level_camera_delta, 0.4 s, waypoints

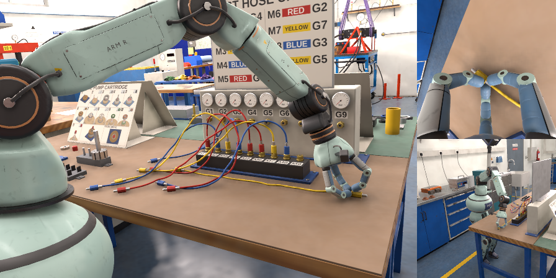R 321 373 770, 36 91 -20, -80 41 45, 8, tips 0 -14 128, 11 4 132, -10 4 132. Base. Camera 1179, -2 25 97, 100 9 0

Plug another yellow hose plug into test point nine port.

R500466500500500500492t500501501i491497494m509497494
